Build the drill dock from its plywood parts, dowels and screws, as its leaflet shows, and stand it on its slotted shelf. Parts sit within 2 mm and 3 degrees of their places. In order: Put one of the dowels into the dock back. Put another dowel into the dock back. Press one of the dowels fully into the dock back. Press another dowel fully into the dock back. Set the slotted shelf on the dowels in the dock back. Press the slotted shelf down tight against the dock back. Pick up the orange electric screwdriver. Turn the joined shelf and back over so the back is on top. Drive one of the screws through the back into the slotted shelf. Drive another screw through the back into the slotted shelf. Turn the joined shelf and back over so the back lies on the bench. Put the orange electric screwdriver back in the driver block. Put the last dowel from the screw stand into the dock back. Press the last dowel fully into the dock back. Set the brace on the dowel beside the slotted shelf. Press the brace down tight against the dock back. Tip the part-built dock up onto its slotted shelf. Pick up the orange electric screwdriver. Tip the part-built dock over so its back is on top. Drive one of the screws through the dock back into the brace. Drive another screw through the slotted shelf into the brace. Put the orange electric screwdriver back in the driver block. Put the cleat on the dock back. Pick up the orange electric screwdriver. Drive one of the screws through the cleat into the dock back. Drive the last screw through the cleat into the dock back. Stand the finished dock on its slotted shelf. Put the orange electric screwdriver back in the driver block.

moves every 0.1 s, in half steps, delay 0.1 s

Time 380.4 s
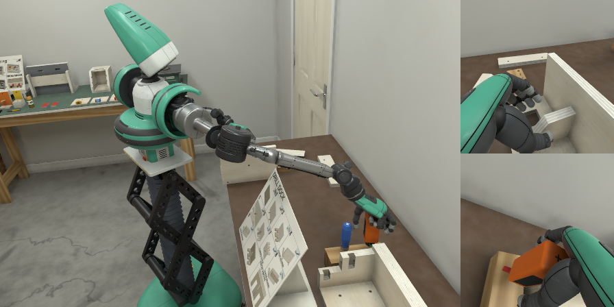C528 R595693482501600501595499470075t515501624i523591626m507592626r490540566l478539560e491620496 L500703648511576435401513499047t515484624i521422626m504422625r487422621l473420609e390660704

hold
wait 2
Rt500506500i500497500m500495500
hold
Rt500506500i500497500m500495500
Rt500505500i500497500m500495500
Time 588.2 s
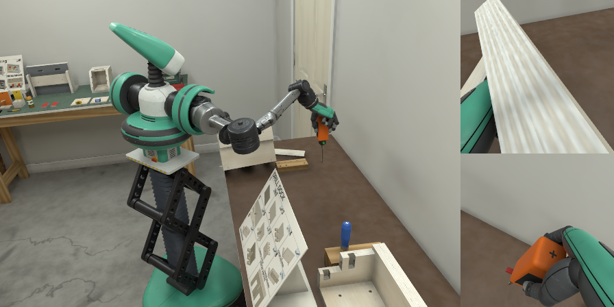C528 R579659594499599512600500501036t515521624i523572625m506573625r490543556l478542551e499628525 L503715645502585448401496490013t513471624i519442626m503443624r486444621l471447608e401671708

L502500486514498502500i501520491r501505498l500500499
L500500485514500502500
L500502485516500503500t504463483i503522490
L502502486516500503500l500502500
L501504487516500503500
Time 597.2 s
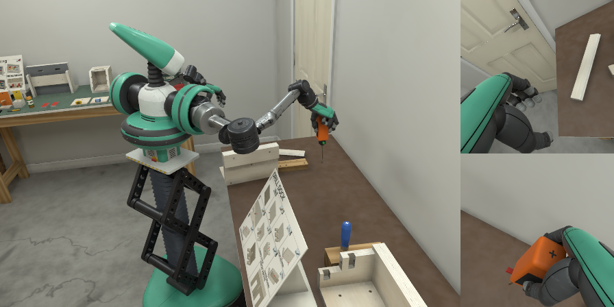C528 R579659594499599512600500501036t515521624i524572625m506573625r490543556l478542551e499628525 L467666697505600500413504451047t515484625i521422625m504422625r487421622l472420609e375653725

L454480563503486499500
L466486546503490499500
L477490531503494499500
L489494515502496501500
L496498505
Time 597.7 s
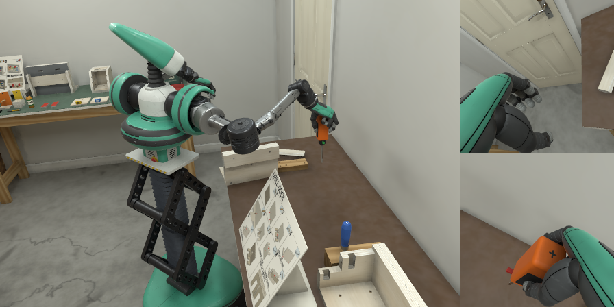C528 R579659594500599512600500501036t515521624i524572625m506573625r490543556l478542551e499628525 L456662712507600503419507442047t515484625i521422625m504422625r487421622l472420609e359648725

hold
hold
hold
B497497500
B492492500
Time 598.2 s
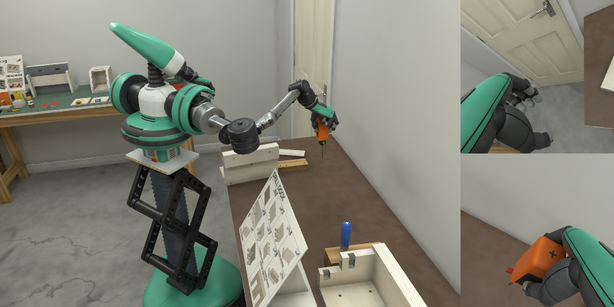C528 R579659594500599512600500501036t515521624i524572625m506573625r490543556l478542551e499628525 L456661713506600504420507441047t515484625i521422625m504422625r487421622l472420609e359648725

B486487501
B481482501
B476477500
B472474500
B469472501
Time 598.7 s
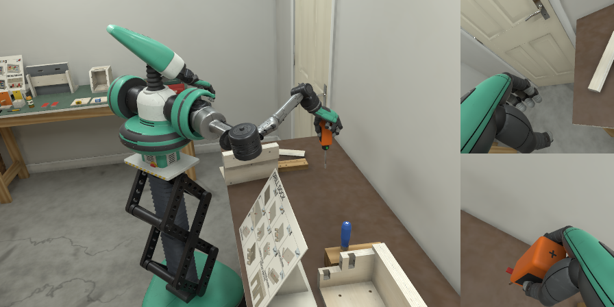C528 R580659580500599512600500502036t515521624i524572625m506573625r490543556l478542551e500628513 L457661699506600503420507441047t515484625i521422625m504422625r487421622l472420609e360648713

L498498499 B467470501
B467468501
B467469501
B468471501
B471473501
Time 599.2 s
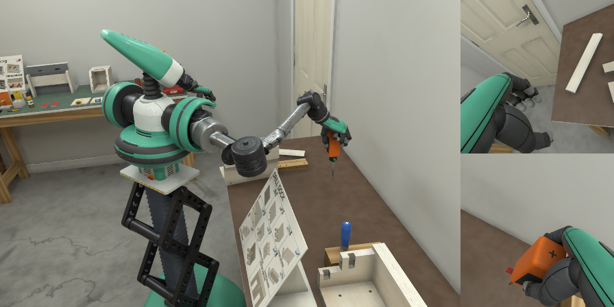C528 R582659557499599512600500502036t515521624i524572625m506573625r490543556l478542551e502628490 L458661675506600504420507440047t515484625i521422625m504422625r487421622l472420609e361648689

B475476501
B479480500
B485485500
B490491500
hold
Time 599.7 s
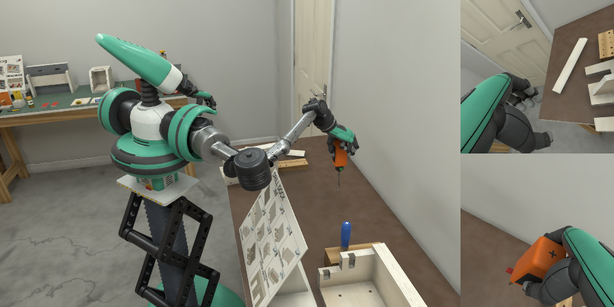C528 R583659541499599513600500502036t515521624i524572625m506573625r490543556l478542551e503628473 L459661659506600504420507440047t515484625i521422625m504422625r487421622l472420609e362648672

hold
hold
hold
hold
hold
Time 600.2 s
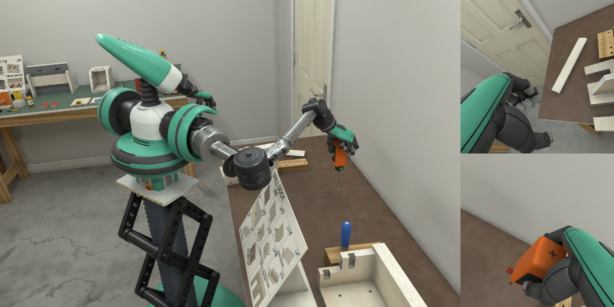C528 R583659541499599512600500502036t515521624i524572625m506573625r490543556l478542551e503628471 L459661659506600503420507440047t515484625i521422625m504422625r487421622l472420609e362648671

hold
hold
hold
R502498481500502500500
R507500457500506500500
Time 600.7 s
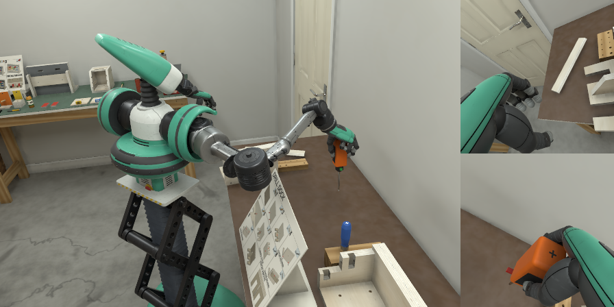C528 R583659541499599512600500502036t515521624i524572625m506573625r490543556l478542551e503628471 L459661659506600504420507440047t515484625i521422625m504422625r487421622l472420609e362648671

R510502432500510500500
R512504417500510500500
R514504407500512500500e463508481
R515504401500514500500e467510485
R517504402500514500500e466506484
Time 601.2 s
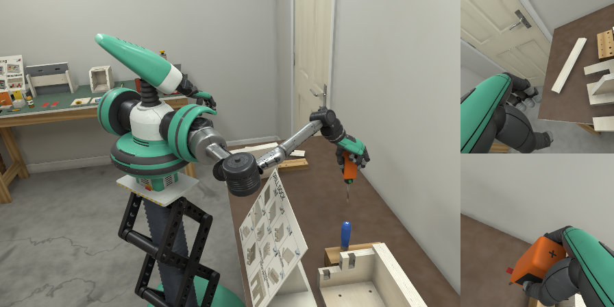C528 R587660520500599512600501492036t515521624i524572625m506573625r490543556l478542551e495628467 L459661659506600504420507440047t515484625i521422625m504422625r487421622l472420609e362648671

R515504401498514499500e472506489
R516504399498514499500 Le500500500
R515506401500512500500e481504493
R517502402501512498500e483506494
R514516407498512499500
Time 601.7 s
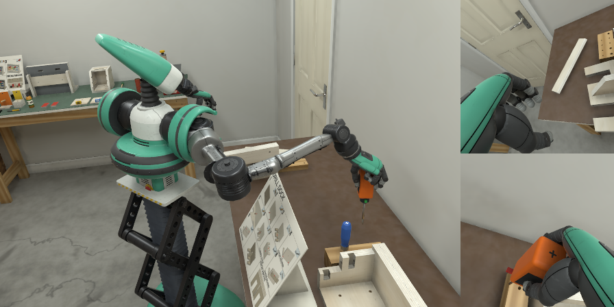C528 R592662493502599512598500480036t515521624i524572625m506573625r490543556l478542551e488629464 L459661659506600504420507440047t515484625i521422625m504422625r487421622l472420609e362648671

R509530434498510499500
R506546463498506499500
R502546486
R499534497e498512499
R497516501e498508499
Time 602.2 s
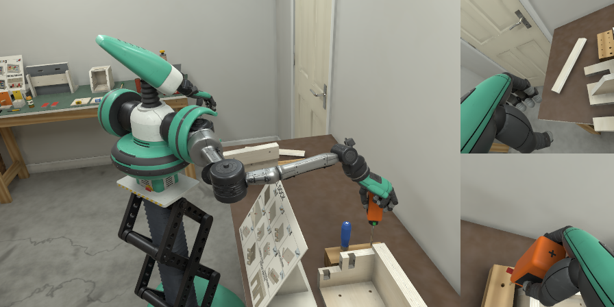C528 R595673480503599511597500474036t515521624i524572625m506573625r490543556l478542551e486630463 L459661659506600504420507440047t515484625i521422625m504422625r487421622l472420609e363649671

hold
hold
hold
R500500500504500500500
R498506499507500499500
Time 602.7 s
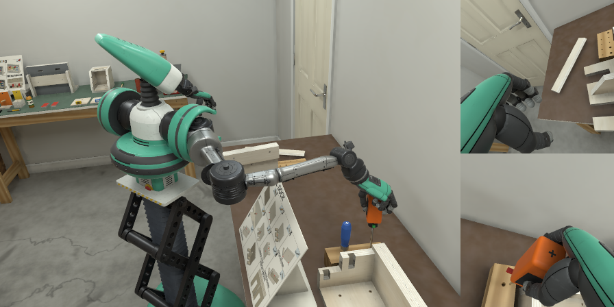C528 R595674480503599512597500474036t515521624i524572625m506573625r490543556l478542551e486631463 L459661659506600504420507440047t515484625i521422625m504422625r487421622l472420609e362648671

R498508499507500499500
R498508499507500499500
R498506499506500501500
R498506499504500500500
R500502500
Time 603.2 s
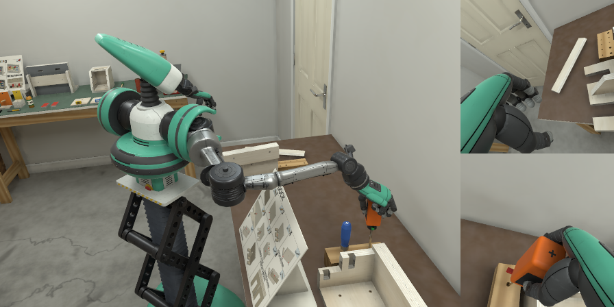C528 R594677480503598518597501474036t515521624i524572625m506573625r490543556l478542551e485633463 L459661659506600504420507440047t515484625i521422625m504422625r487421622l472420609e362648671

hold
hold
hold
R500502500
R500510500
R500520500
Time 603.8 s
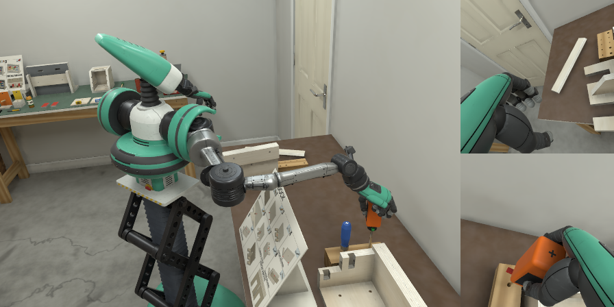C528 R595678480504598518597501474036t515521624i524572625m506573625r490543556l478542551e485633463 L459661659506600504420507440047t515484625i521422625m504422625r487421622l472420609e362648671

R499528502e501508498
R499536502e500510500
R498542499e499512502 Le503504499
R498540499e504508502
R497534501e504508502
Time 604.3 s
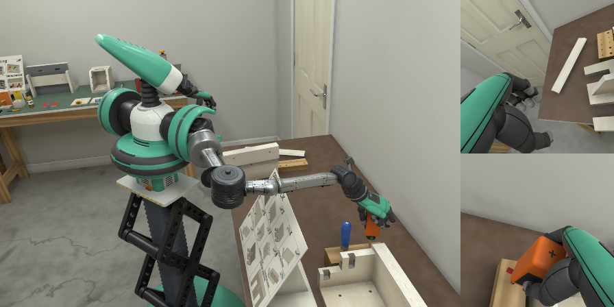C528 R595688480504598518597501474036t515521624i524572625m506573625r490543556l478542551e485635463 L459661659506600504420507440047t515484625i521422625m504422625r487421622l472420609e362649671

R497528501
R498518499
hold
hold
hold
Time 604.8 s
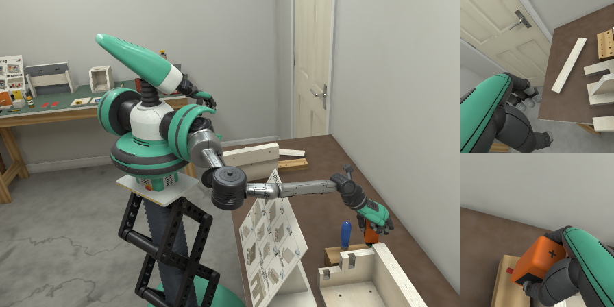C528 R595694480504598518597501474036t515521624i524572625m506573625r490543556l478542551e486636463 L459661659506600504420507440047t515484625i521422625m504422625r487421622l472420609e362649671

R499498502t502519496i499493499m500490498
Rt501500500i500499500m500499500
Rt500499500i500501500m500501500
R498498499t500499500i500502500m500501500
Rt500499500i500502500m500502500
R498498499t500498500i500503500m500502500
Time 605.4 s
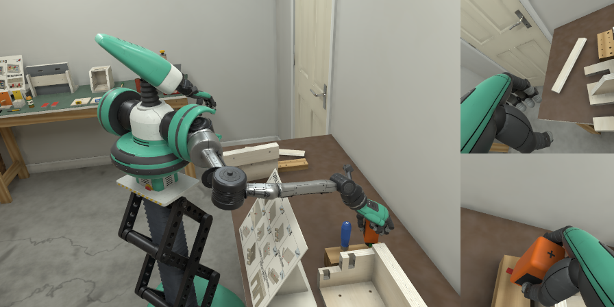C528 R595694480504598518597501474041t516519625i524574625m506575626r490543556l478542551e486636463 L459661659506600504420507440047t515484625i521422625m504422625r487421622l472420609e362649671

Rt500492500i500508500m500508500r500498504l500499503
Rt499489500i500511500m500511500r500499504
Ri500508500m500508500r500498507l501498506
Rt500496500l500499503
Rr500500503l500500503
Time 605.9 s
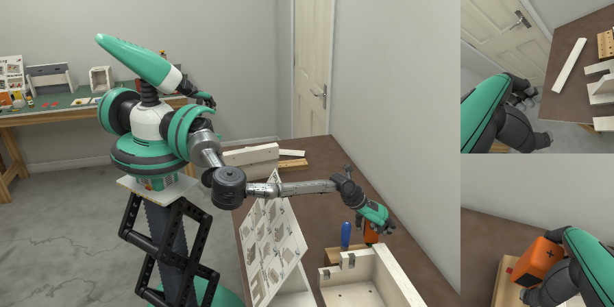C528 R595694480504598518597501474061t515509625i524585626m506585626r490541560l478540554e486636463 L459661659506600504420507440047t515484625i521422625m504422625r487421622l472420609e362649671

Rr500500502l500500502
Rr500500502
hold
Rr500500501l501500501
hold
Rl500500501
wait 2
R501500498
hold
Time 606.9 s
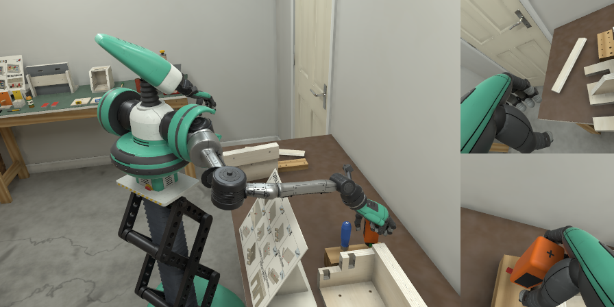C528 R595694480504598518597501474063t515508625i524586625m506586626r490541566l478540559e486636463 L459661659506600504420507440047t515484625i521422625m504422625r487421622l472420609e362649671

hold
hold
R500480500
R502460501
R500448500
R499442502e496494498
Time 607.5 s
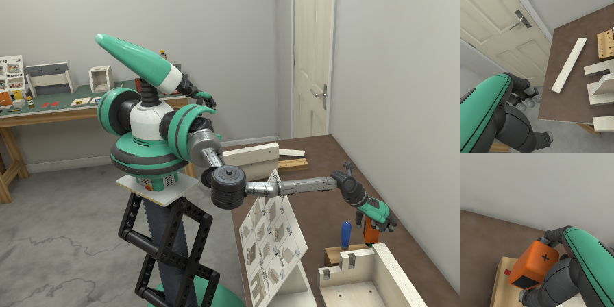C528 R595690480504598518597501474063t515508625i524586625m506586626r490541566l478540559e486635463 L459661659506600504420507440047t515484625i521422625m504422625r487421622l472420609e362649671

R500438500e501496498
R501434503e503494499
R499428513
R495420526
R486422544
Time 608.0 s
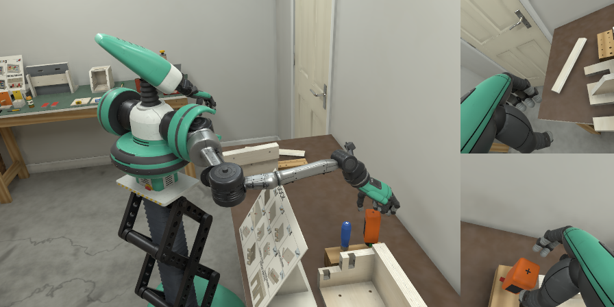C528 R595672481504598518597501474063t515508625i524586625m506586626r490541566l478540559e485633463 L459661659506600504420507440047t515484625i521422625m504422625r487421622l472420609e362649671

R483426556e508486502
R484436554e512492503
R487444547502502501500e514490504
R490460535e511494505
R495472524 Le503502503
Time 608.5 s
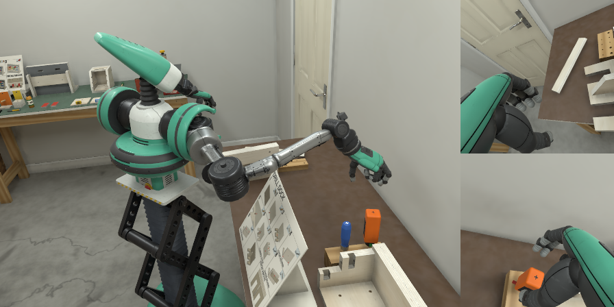C528 R590654494504598518597501474063t515508625i524586625m506586626r490541566l478540559e487629463 L459661659506600504420507440047t515484625i521422625m504422625r487421622l472420609e362648670

R498486514
Re500500500
hold
hold
hold
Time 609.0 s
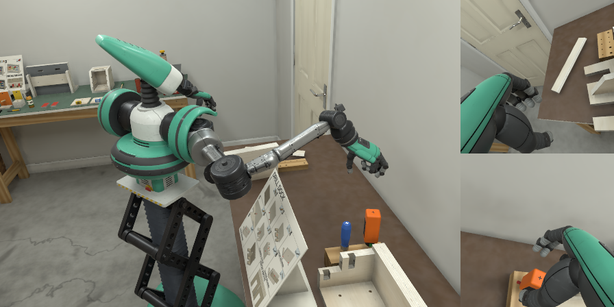C528 R589650497503598519596502474063t515508625i524586625m506586626r490541566l478540559e488628464 L459662659506600504420507440047t515484625i521422625m504422625r487421622l472420609e363649671

R500500500
hold
hold
hold
hold
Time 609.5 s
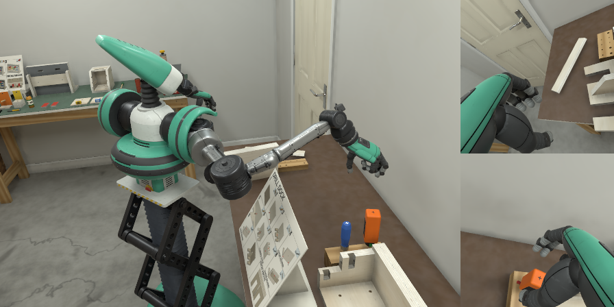C528 R589650497503598519597502474063t515508625i524586625m506586626r490541566l478540559e488628464 L459661659506600504420507440047t515484625i521422625m504422625r487421622l472420609e363649671

hold
hold
hold
hold
hold
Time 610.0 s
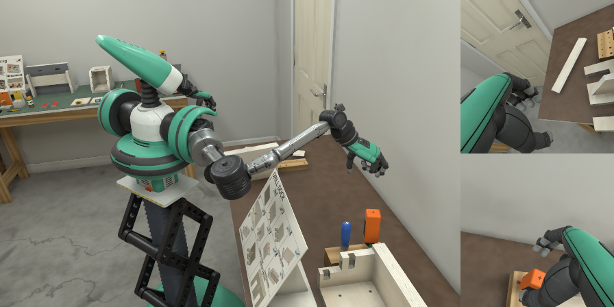C528 R589650497503598519597502474063t515508625i524586625m506586626r490541566l478540559e488628464 L459661659506600504420507440047t515484625i521422625m504422625r487421622l472420609e363649671

done
